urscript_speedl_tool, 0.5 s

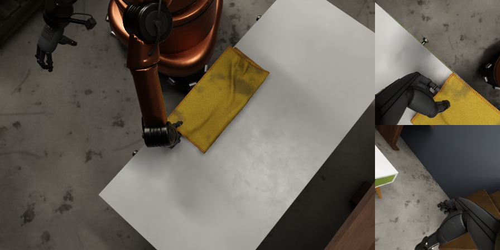R -384 964 477, 0 100 0, -66 0 -75, 81, tips 13 -10 103, 18 89 104, 3 90 105, -11 90 102. L -70 1201 331, 48 61 62, 38 -79 49, 13, tips 14 -22 104, 12 -58 105, 6 -37 60, -8 -34 55. Camera 1678, -3 96 27, 100 3 0

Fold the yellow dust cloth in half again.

speedl(in_tool([0.000, 0.000, 0.000, 0.00, 0.00, 0.00]), a=5) # right
rq_move(0) # right
set_thumb([0.000, 0.000, 0.000]) # right
set_index([0.000, 0.000, 0.000]) # right
set_middle([0.000, 0.000, 0.000]) # right
set_ring([0.000, 0.000, 0.000]) # right
speedl(in_tool([0.006, -0.009, -0.027, 0.00, 0.00, 0.00]), a=5) # left
rq_move(221) # left
set_thumb([-0.002, -0.002, 0.000]) # left
set_index([0.001, 0.005, 0.001]) # left
set_middle([0.000, 0.000, 0.002]) # left
set_ring([0.000, 0.000, 0.000]) # left
